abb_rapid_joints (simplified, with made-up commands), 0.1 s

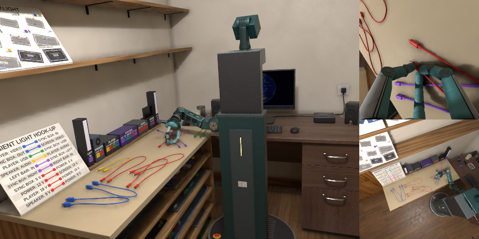R joints -80 32 78 80 -101 109, -36 473 835, -60 3 -80, 80 -4 -60, 8, tips 0 -18 153, 8 5 149, -8 5 149. Torso joints 553. Base. Camera -1623 -310 1426, 89 39 -25, 38 -92 -9
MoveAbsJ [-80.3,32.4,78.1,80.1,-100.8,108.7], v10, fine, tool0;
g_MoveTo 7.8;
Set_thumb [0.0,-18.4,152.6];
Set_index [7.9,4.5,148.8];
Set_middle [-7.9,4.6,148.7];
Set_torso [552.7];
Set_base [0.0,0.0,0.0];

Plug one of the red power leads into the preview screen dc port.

MoveAbsJ [-80.2,32.5,78.0,80.1,-100.8,108.7], v10, fine, tool0;
g_MoveTo 0.0;
Set_thumb [0.0,-18.3,152.6];
Set_index [0.2,0.0,144.2];
Set_middle [-0.2,0.0,144.1];
Set_base [-0.1,0.0,0.0];
